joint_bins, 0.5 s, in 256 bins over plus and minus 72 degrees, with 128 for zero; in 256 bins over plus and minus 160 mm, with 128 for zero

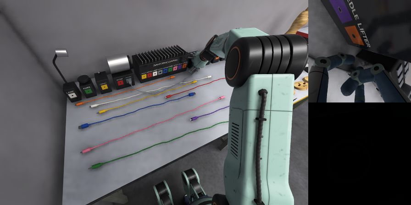R joints 31 26 76 34 33 3, 655 -313 33, 61 -12 -78, 43 -78 45, 25, tips 0 -19 140, -18 -10 95, -18 11 146. Torso joints 45. Base. Camera 89 181 466, 62 -24 -75, -37 -93 0

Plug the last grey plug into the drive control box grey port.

129 130 128 130 127 126 44 128 128 128 128 128 128 128 128 128 128 128 128 128
